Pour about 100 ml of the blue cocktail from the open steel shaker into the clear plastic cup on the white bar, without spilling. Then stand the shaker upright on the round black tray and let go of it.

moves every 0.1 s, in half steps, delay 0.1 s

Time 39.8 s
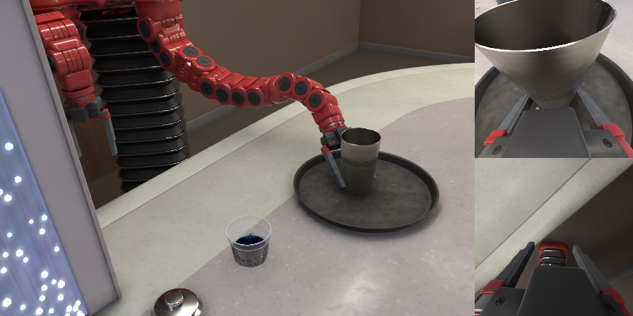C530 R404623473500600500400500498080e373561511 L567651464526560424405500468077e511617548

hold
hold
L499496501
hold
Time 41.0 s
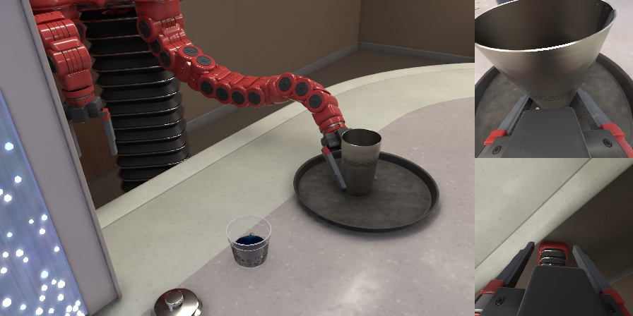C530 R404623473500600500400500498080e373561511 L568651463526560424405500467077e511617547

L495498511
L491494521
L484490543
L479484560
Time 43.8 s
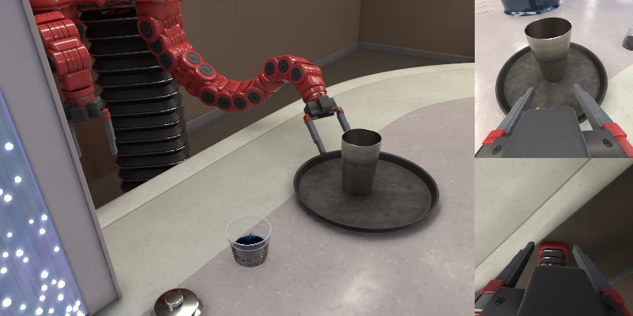C530 R404623473500600500400500498080e373561510 L559639487526560424405500468080e510624567

done
